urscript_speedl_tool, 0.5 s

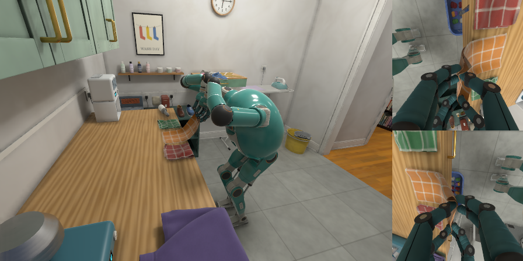R 27 424 1095, -21 96 -20, 89 27 36, 0, tips 0 -11 146, 12 4 147, -12 6 147. L 41 424 1014, -27 96 7, -96 -26 -13, 0, tips 0 10 146, 12 -2 146, -12 -3 147. Base. Camera 1433, 1 44 90, 100 -3 0

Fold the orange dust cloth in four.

speedl(in_tool([0.003, -0.038, 0.002, -0.06, 0.01, 0.02]), a=5) # right
rq_move(255) # right
set_thumb([0.000, 0.000, 0.000]) # right
set_index([0.000, 0.000, 0.000]) # right
set_middle([0.000, 0.000, 0.000]) # right
speedl(in_tool([0.008, 0.036, -0.001, 0.04, 0.01, -0.01]), a=5) # left
rq_move(255) # left
set_thumb([0.000, 0.000, 0.000]) # left
set_index([0.000, 0.000, 0.000]) # left
set_middle([0.000, 0.000, 0.000]) # left
set_base([0.000, 0.000, 0.000])
